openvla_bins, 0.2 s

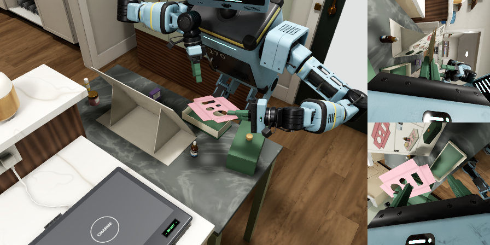R 52 -181 1291, 15 92 37, -10 -36 93, 91. L 167 -28 1167, -95 -7 32, -9 -89 -44, 1. Base. Camera 1022, 0 -71 -70

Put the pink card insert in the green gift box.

133 136 123 127 115 132 211 114 115 142 123 138 134 7 128 128 128
